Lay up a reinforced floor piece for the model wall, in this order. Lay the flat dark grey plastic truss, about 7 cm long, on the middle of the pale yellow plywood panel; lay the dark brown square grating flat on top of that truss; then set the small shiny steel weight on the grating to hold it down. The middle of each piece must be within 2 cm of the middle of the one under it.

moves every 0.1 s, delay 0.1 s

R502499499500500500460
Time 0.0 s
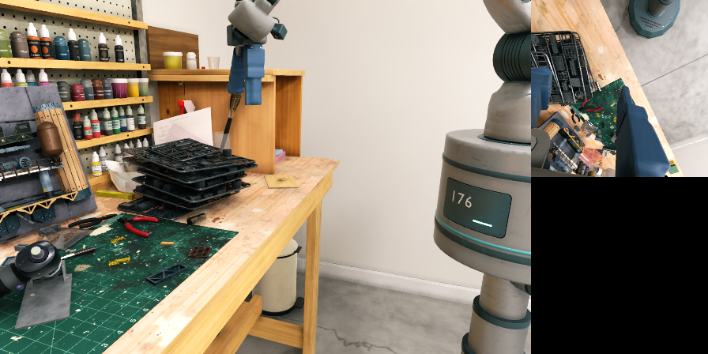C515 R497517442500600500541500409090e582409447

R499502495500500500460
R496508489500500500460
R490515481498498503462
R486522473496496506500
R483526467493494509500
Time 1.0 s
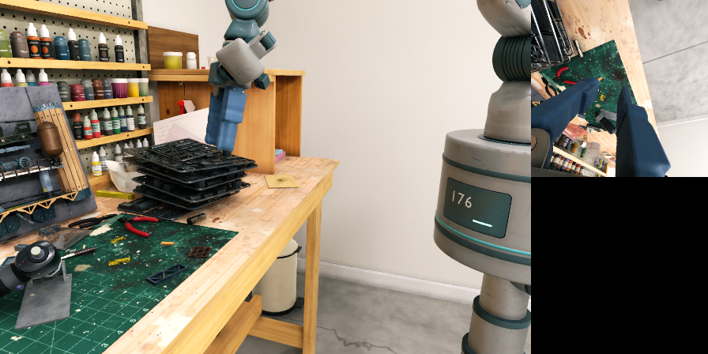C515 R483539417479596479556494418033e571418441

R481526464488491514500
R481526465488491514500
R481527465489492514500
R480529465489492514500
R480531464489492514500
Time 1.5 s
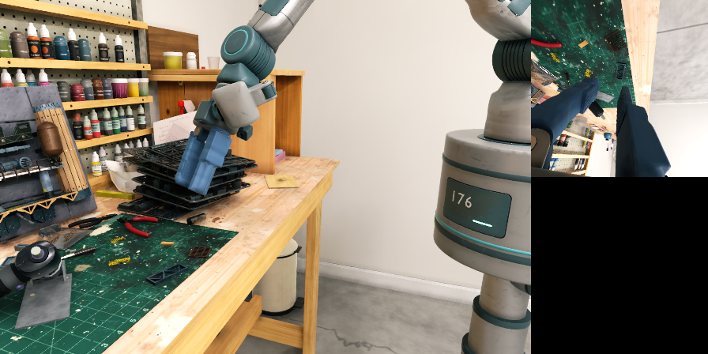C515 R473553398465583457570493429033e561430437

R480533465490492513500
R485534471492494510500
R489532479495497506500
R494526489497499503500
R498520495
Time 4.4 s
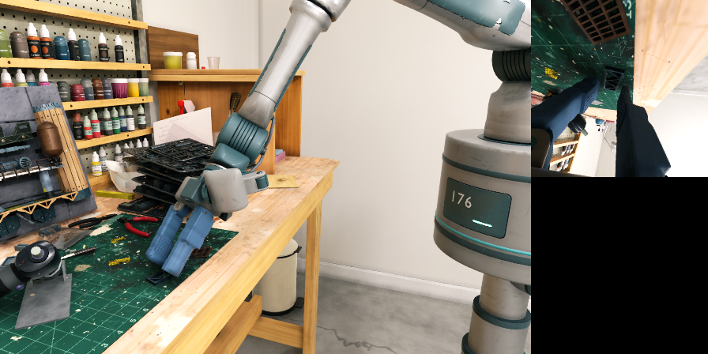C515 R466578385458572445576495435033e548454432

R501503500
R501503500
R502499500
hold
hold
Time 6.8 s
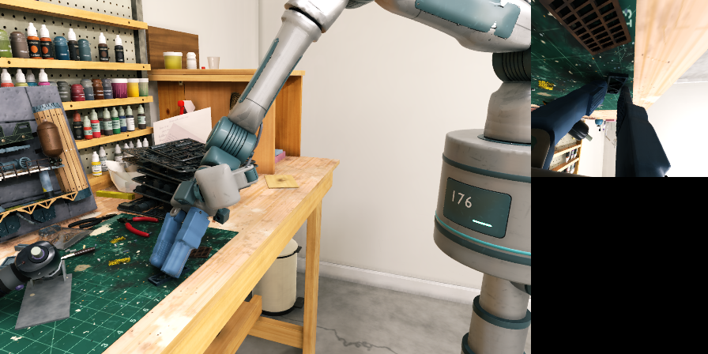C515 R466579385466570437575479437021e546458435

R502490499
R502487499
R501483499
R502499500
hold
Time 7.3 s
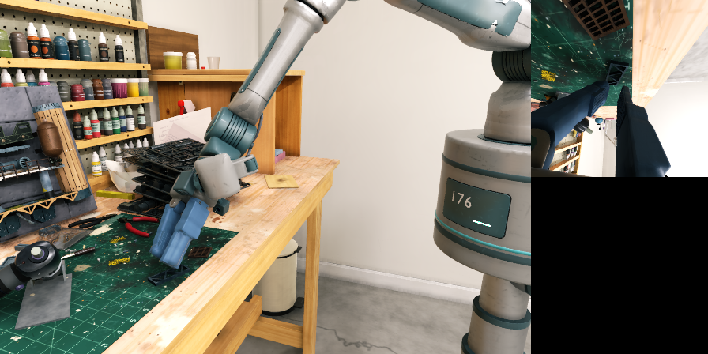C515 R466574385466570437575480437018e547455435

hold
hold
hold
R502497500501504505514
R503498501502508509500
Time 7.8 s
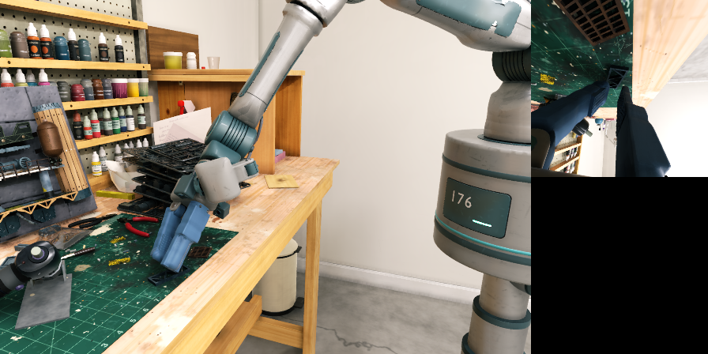C515 R466576385466570437575480437018e547456435

R504499500502507510500
R503501500501504510500
R501503501501501507500
R502505501
R501503500
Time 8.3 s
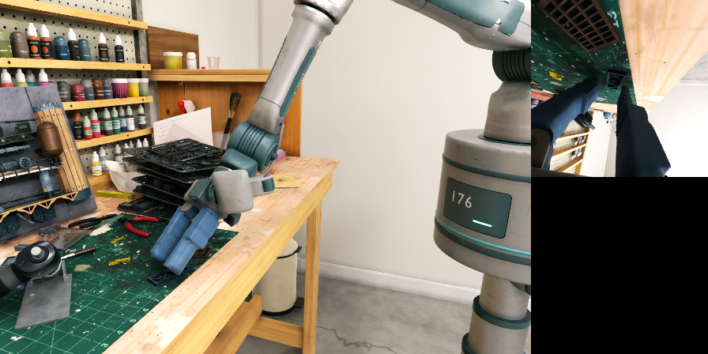C515 R466577386451565442571492430032e548454433

R501503500500500500493
R501501500497500497500
R501501500494500494500
R501501501493500492500
R501500501493500493500
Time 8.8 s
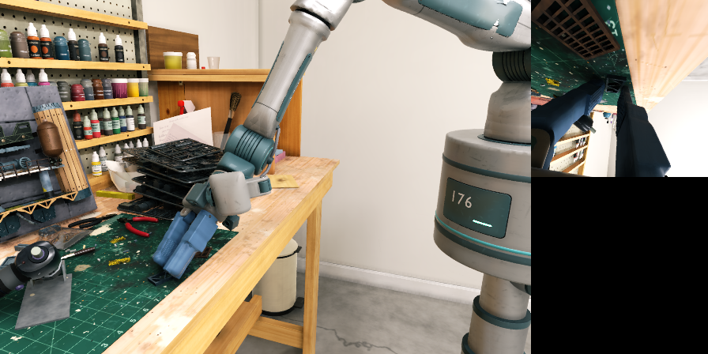C515 R466578386455565438571483431024e547457435

R502501500495500495500
hold
hold
hold
R502503499501500500500
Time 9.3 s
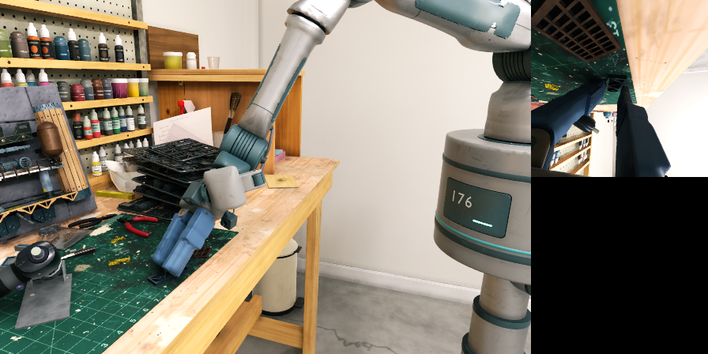C515 R466578386458564435570477432024e546458436

R502503499501500501495
hold
hold
R503502499
hold
hold
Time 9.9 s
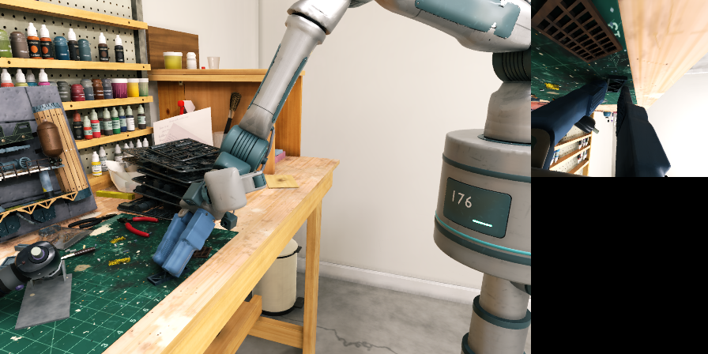C515 R466578386457564436570479432021e546458436

hold
R503500499
R503497499
R503492499
R502488499
R501484499
R502484500
R502499500
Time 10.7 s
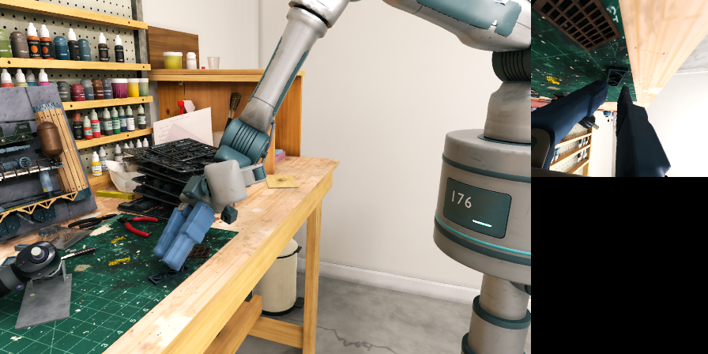C515 R466574386457564436570478432019e548453436

hold
hold
hold
hold
R497492504507501504500
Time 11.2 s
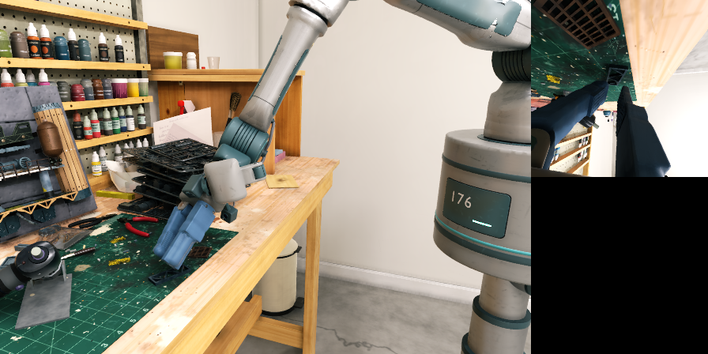C515 R466575386457564436570478432019e547455436

R491487508514502508500
R488485509517503510500
R489490509515505507500
R493494507500517495500
R498496503482530483500
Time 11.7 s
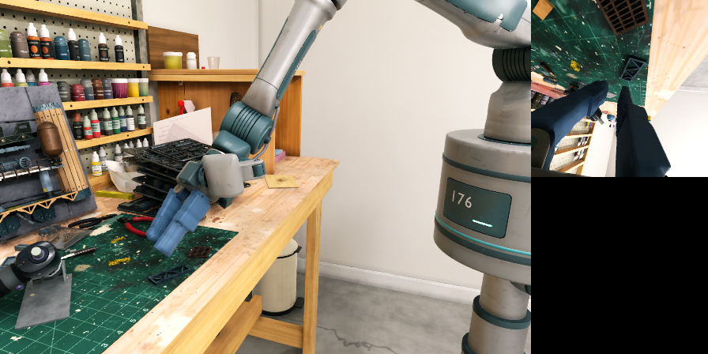C515 R461570390447570453567501426019e551448432

R501498501472538476500
R502499500469540475500
R501499499469540475500
R502499499470539475500
R501498500470539475500
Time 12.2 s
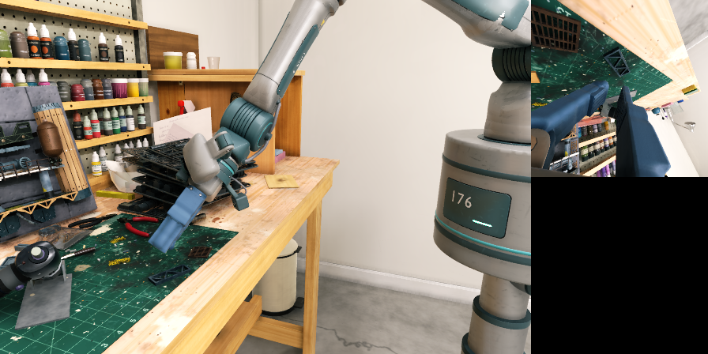C515 R461570390446571454506449414019e551447432

R502498500470539475500
R502499500469539475500
R501499500469539476514
R501499500470539475500
R502499500470539475500
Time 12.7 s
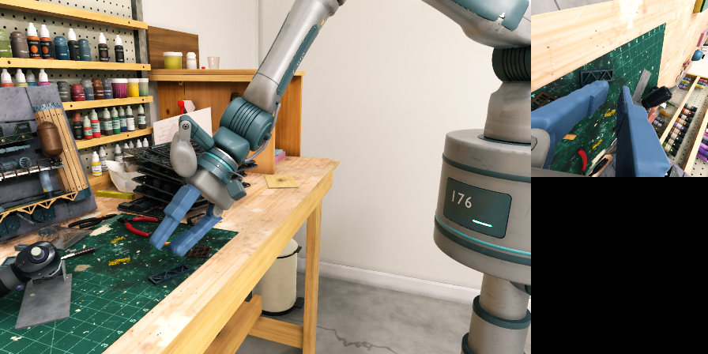C515 R460570390446570454429432480020e551448432

R502498499470540475500
R502499500470540475500
R501498500470539475500
R501500500471536477500
R501505500481524485500
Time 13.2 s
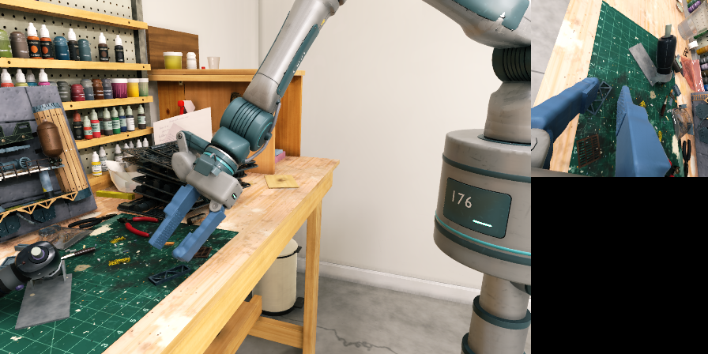C515 R460570390446571454423480560033e551447432

R502511500
R502511499
R502508499
R502504500500500500500
hold
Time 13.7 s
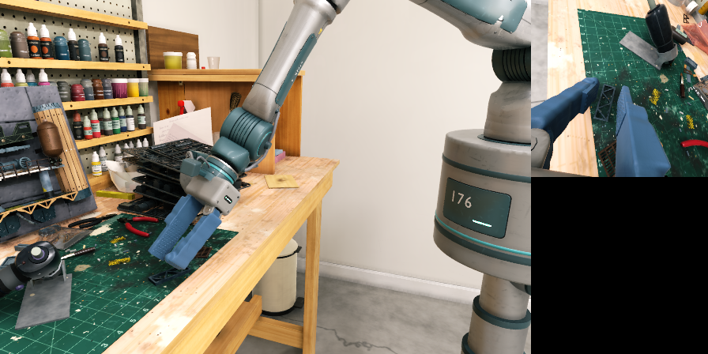C515 R461575390446571454431495573033e550451431

R501498500
hold
R501498499500500500503
R502501499
R502503498
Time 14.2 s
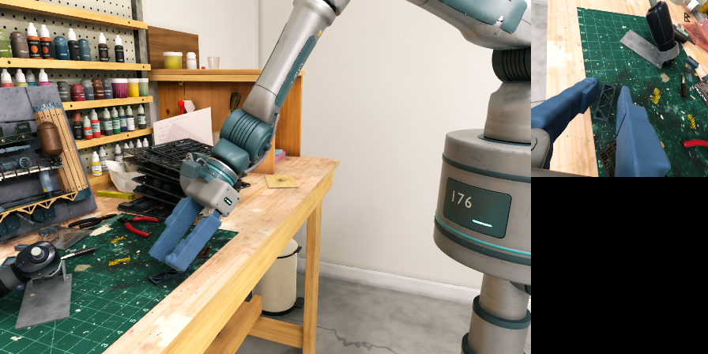C515 R460575390446571454432495573036e549451431

R502504498499499500496
R501503498
R502503499
R502504499500500499500
R502504499
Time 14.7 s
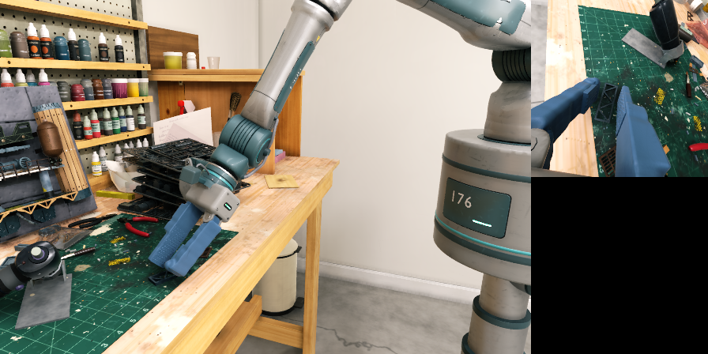C515 R461578389447571453431496572032e549454431

R501504500500500500500
R502503500
R502503500
R502499500
hold
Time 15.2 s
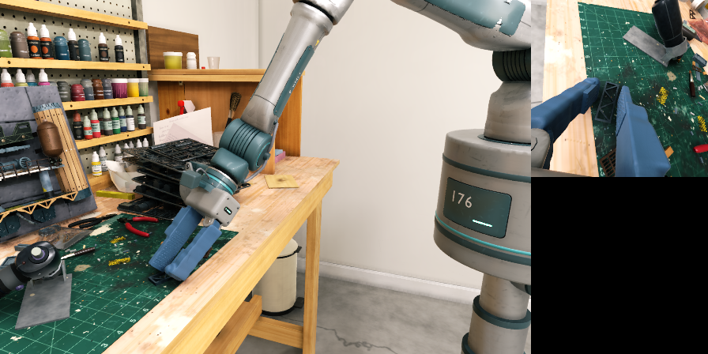C515 R461579389447570453431496572032e548455431

hold
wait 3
R504498498
R506498496
R509498493
R510498492
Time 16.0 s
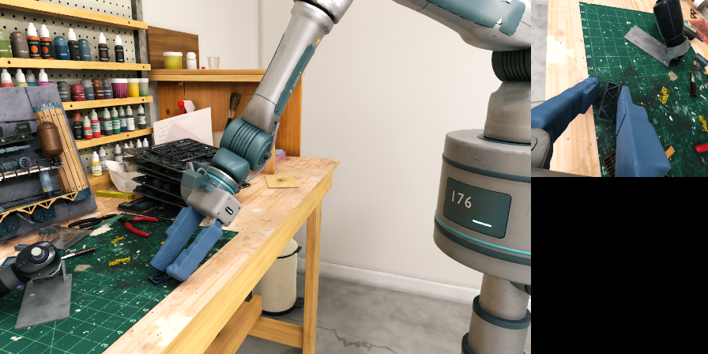C515 R462579388447571453431496572032e549454430

R510498492
R508499493501500501493
R506499495504500504500
R503499497508500508500
R503500498510500510500
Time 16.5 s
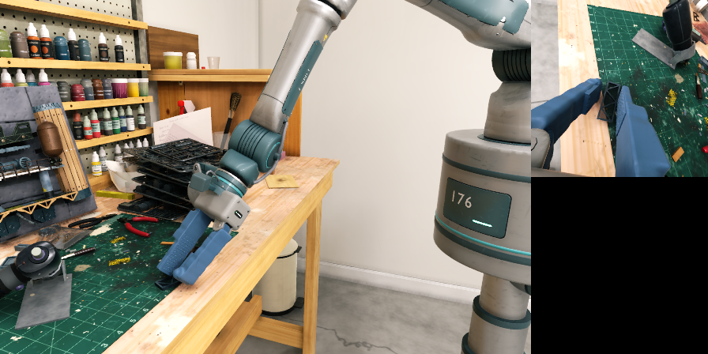C515 R465579385445570456431491572025e550452426

R502500499511500510500
R502500500508500507500
hold
hold
hold
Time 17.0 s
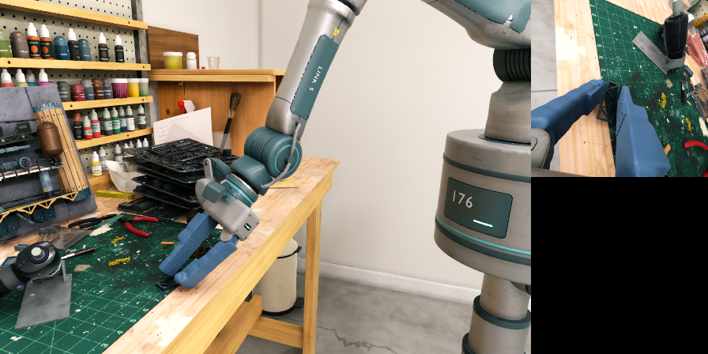C515 R466578385436568464433475570024e552451423

R501501501498500498500
R501502501497500497500
hold
hold
hold
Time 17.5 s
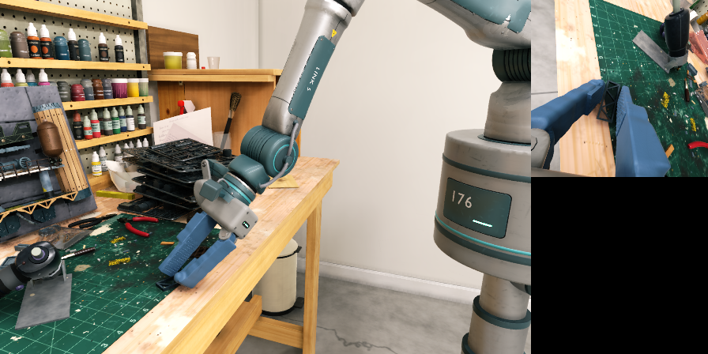C515 R465579385438569462433479571024e551452424

R501500500500500500494
hold
hold
R501500500501499500504
R501500500500500500505
hold
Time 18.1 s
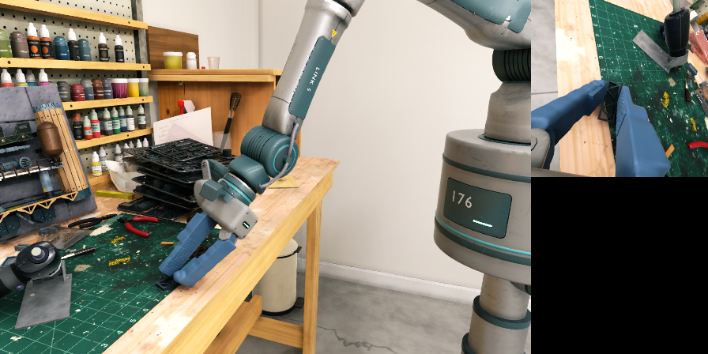C515 R466579385439569462432479570022e551452424

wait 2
R501499500
R501497500
R501493500
R501487500
R501483500
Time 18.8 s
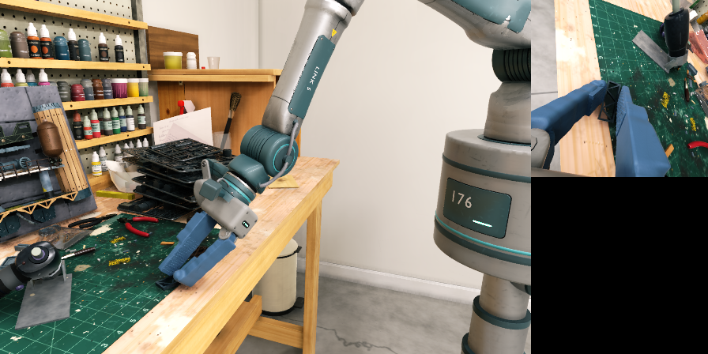C515 R465578385438569462433479571022e552450424

R501483500
R501486500
hold
hold
hold
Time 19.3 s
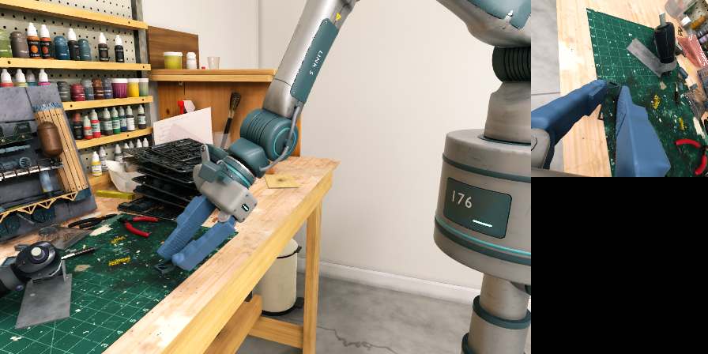C515 R465572385439569462433479571022e554446424

hold
R506494508500501499500
R511490518501502498500
R518489531501503497500
R523492540502504495500
R526494547502505494500
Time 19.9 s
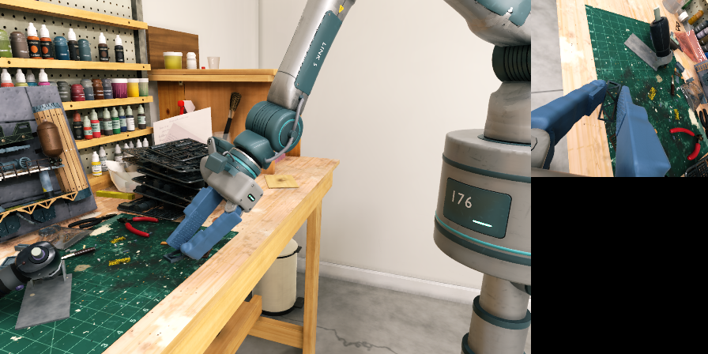C515 R470569394440571464434480573022e556439430

R528496550502505493500
R529498552502506493500
R530499552502506493500
R530498552502506493500
R530498552501507494500
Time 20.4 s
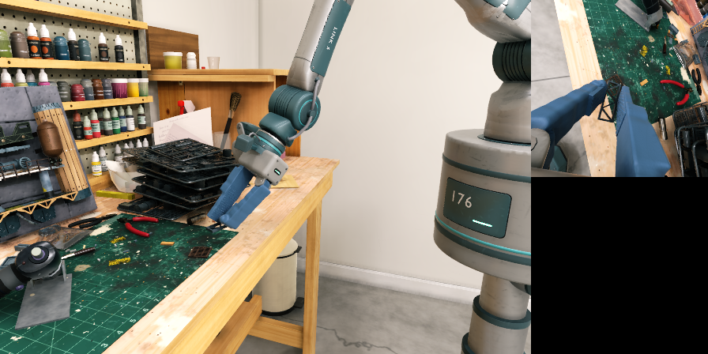C515 R484568419445579472439485578022e560430443

R529498552501508495500
R529499552501508495500
R528499552500508496500
R527498553499508497500
R527498553499509498500
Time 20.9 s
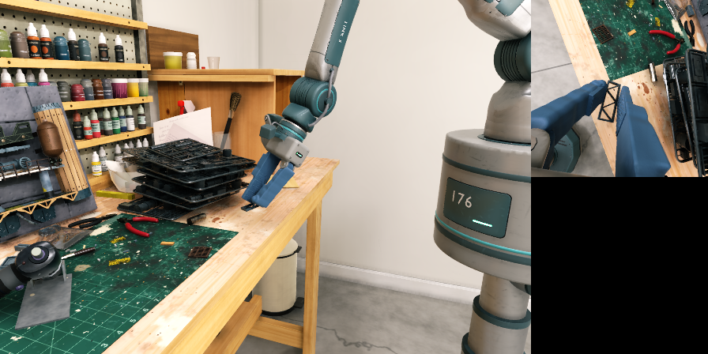C515 R498567446448583479449490585022e565424459

R526498553499510499500
R524499553499511500500
R523499554499511501500
R522498555499511502500
R521498556499512503500
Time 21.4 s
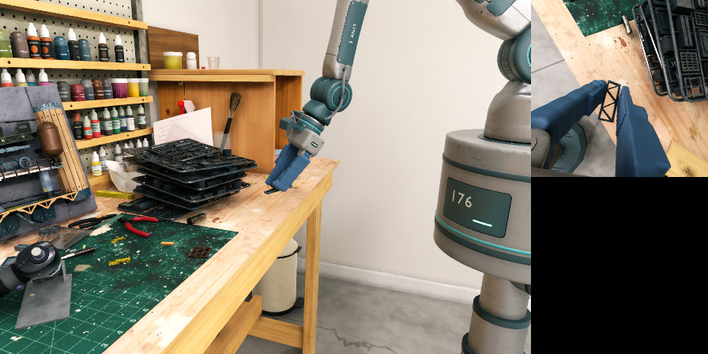C515 R509567474445583486465493593022e571422476

R519499556499512504500
R516500556500512505500
R512500557501512506500
R507501558503512507500
R501502559504511507500
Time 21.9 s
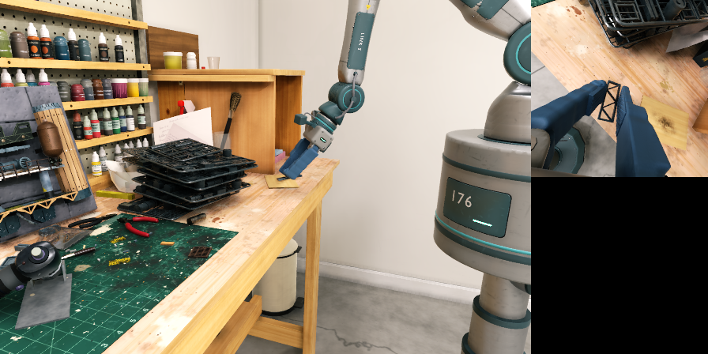C515 R517567503437578497485492599022e577426494

R497504558504509507500
R495506552504507506500
R495508543503506505500
R496509530502505503500
R497509518
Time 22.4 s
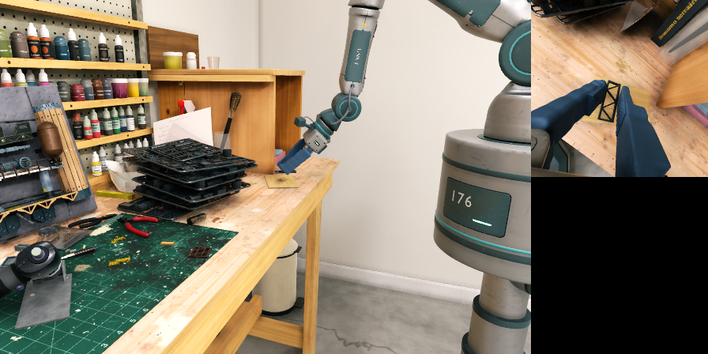C515 R514571529430571510500486599022e579434507

R499505508
R500501502
hold
hold
hold
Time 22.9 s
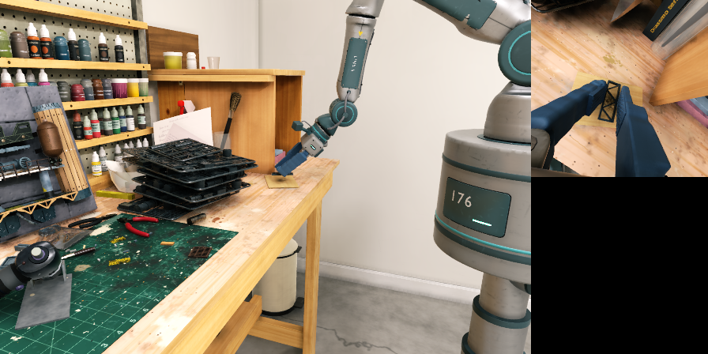C515 R513573532430570511501486599022e578436508

R501499500
R501501501501501501500
R500503501
R500504501
R499503501
R500504501
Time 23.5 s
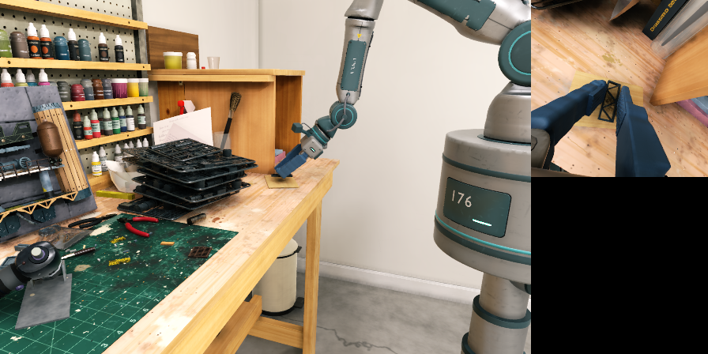C515 R513575533429570512502485599022e577438509

R500504501
R500504500
R501502500
R501502499
R502502500
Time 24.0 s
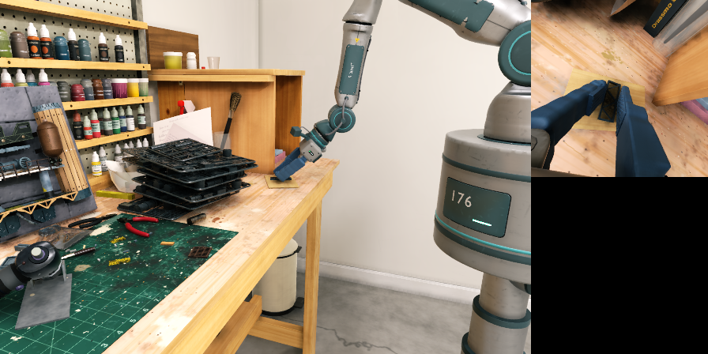C515 R512578534429570512502485599022e576441510

R501503499
R501503500
R501498499
hold
hold
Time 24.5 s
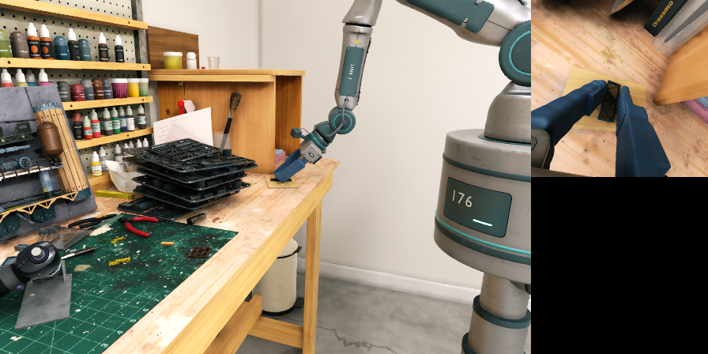C515 R512578534429570512502485599021e576441510

hold
hold
hold
R501498500497500500500
R502498500495500500514
R502498500496500500505
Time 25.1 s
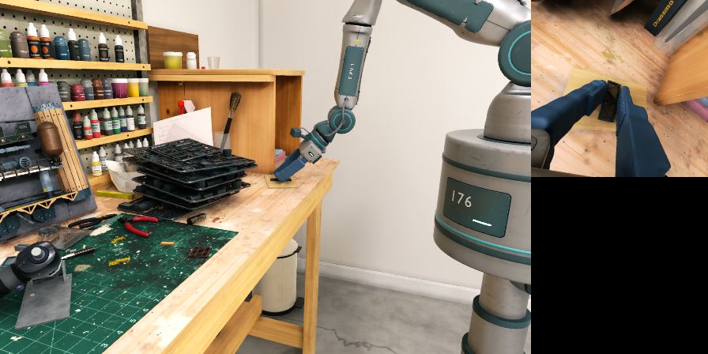C515 R512578534429570510502488599021e577441511

hold
hold
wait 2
R501498500
R501494500
R502489499
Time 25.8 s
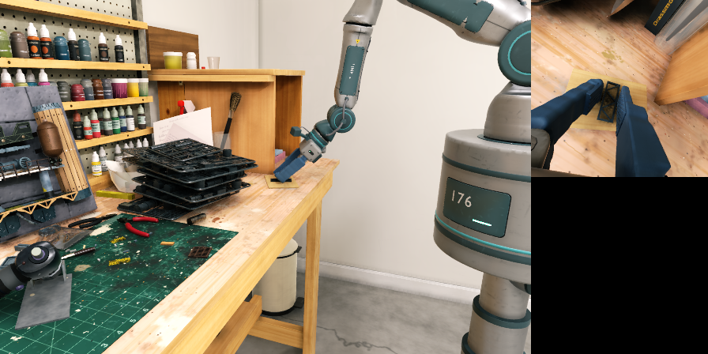C515 R512578534429570509502490599027e577441511

R504482493
R505478486501498500500
R508478472502495496500
R510480462503492492517
R511484457504490489500
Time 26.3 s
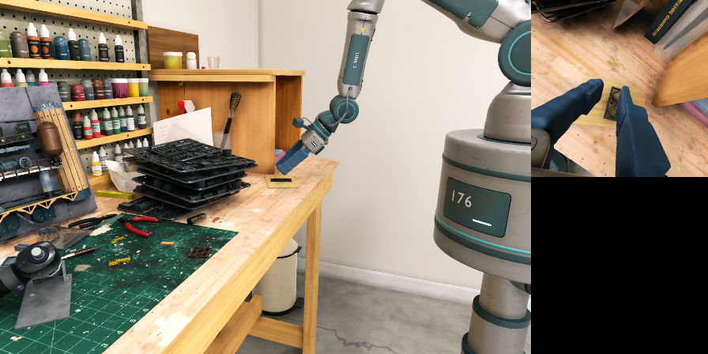C515 R514569526432573507497488599027e580429502

R511489457506488487500
R509493459507487487500
R507494461507487487500
R506495463507487487500
R504495465508486488500
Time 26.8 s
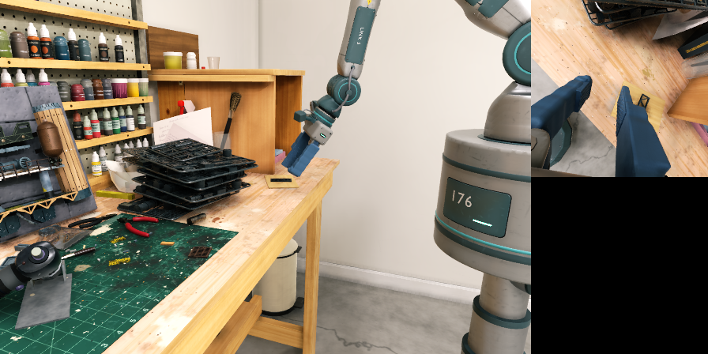C515 R519565506448585504474479594044e579419486

R502496466508486488500
R500497467508486489500
R498497468508486489500
R498499468508486489500
R496499469509486490500
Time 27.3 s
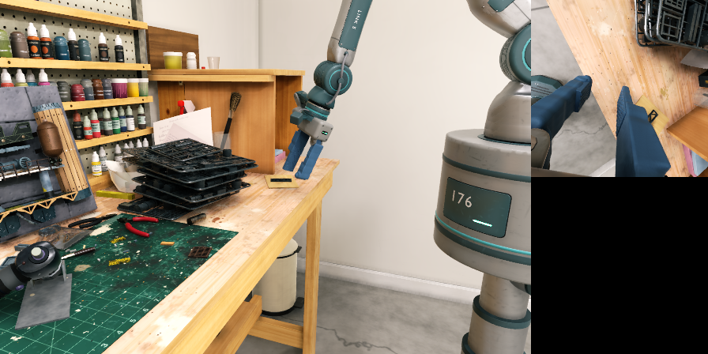C515 R518563489465593506447474581044e577416472

R496499470509486490500
R494499471510486490500
R494500470510486490500
R492500470509486490500
R492499471509487490500
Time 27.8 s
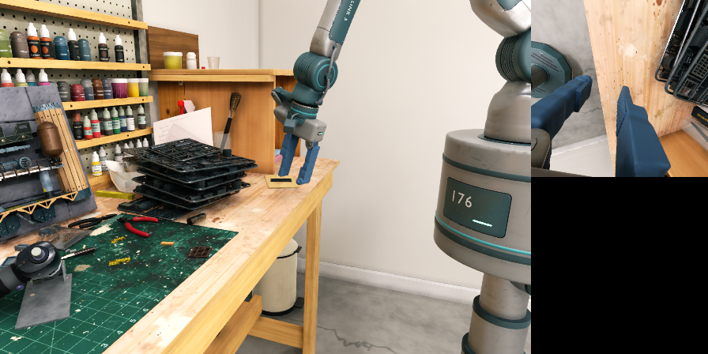C515 R515563475479596516424474560044e572417458

R491499471510487491500
R489499471511487491500
R488499471511487490500
R487499470511487490500
R486499469512488490500
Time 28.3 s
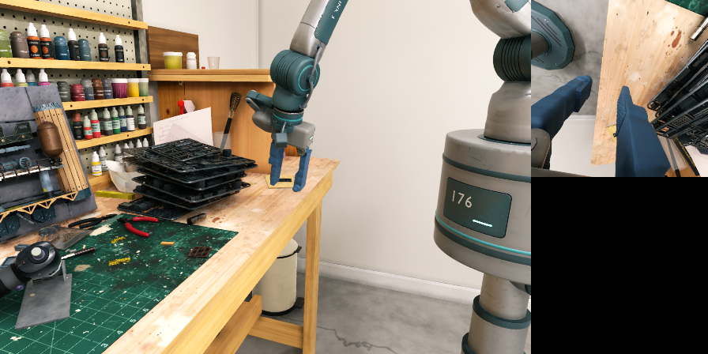C515 R509563460491595530409480536044e566423443

R484499468512489491500
R481500467513489491500
R478501466513489490500
R474501463514490490500
R470501461514492491500
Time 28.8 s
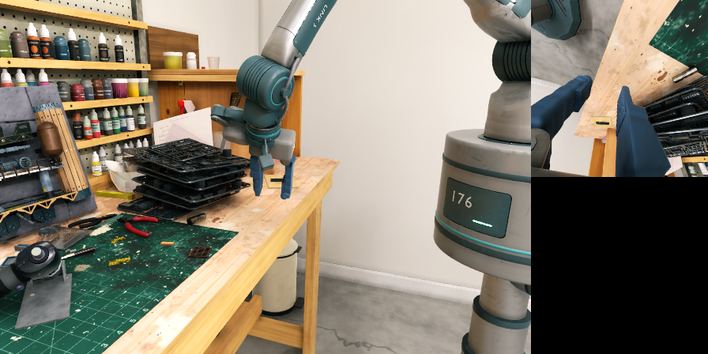C515 R499564443499587550401491513044e558437426

R467502460513494493500
R464504460511495495500
R463506461509497497500
R463509463507498500500
R466512469504499503500
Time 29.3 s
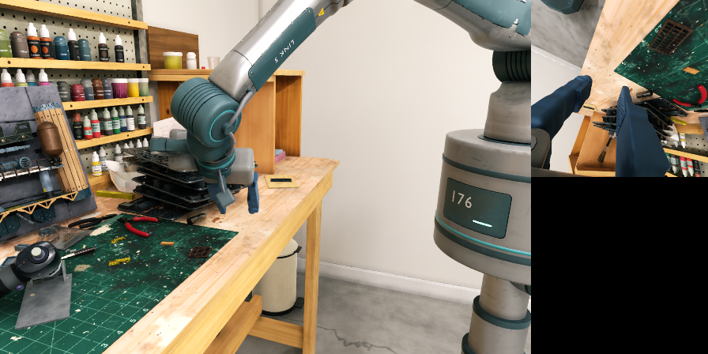C515 R481566422503575566400501504044e551467410

R471515476501500504500
R480515487500500505500
R488514496499500504500
R494508500
hold
